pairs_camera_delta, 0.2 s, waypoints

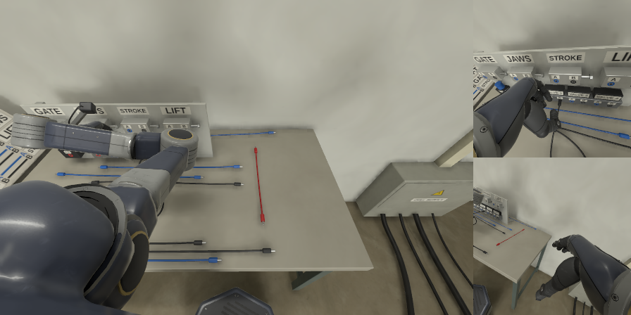R 578 139 198, -40 45 80, -12 -89 45, 96, tips 15 -12 123, 21 106 124, 4 106 125, -13 107 122, -28 104 102. L -402 -48 636, 38 44 81, 49 65 -58, 9, tips 18 -30 106, 18 -65 108, 6 -43 74, -10 -40 66, -21 -39 59. Base. Head 25 48. Camera 1513, 0 -67 -74

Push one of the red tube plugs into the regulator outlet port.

R: position x=-2 y=-1 z=+0 thumb thumb_x=+0 thumb_y=+0 thumb_z=+0 index index_x=+0 index_y=+0 index_z=+0 middle middle_x=+0 middle_y=+0 middle_z=+0 ring ring_x=+0 ring_y=+0 ring_z=+0 | L: position x=-1 y=+0 z=+1 rotation rx=+0.0 ry=+0.1 rz=-0.1 grip=+1 thumb thumb_x=+0 thumb_y=+1 thumb_z=+1 index index_x=-1 index_y=+0 index_z=+0 middle middle_x=+0 middle_y=+0 middle_z=+0 ring ring_x=+0 ring_y=+0 ring_z=-1 little little_x=+0 little_y=+0 little_z=+0 | base forward=-30 left=+45 turn_left=+2.7
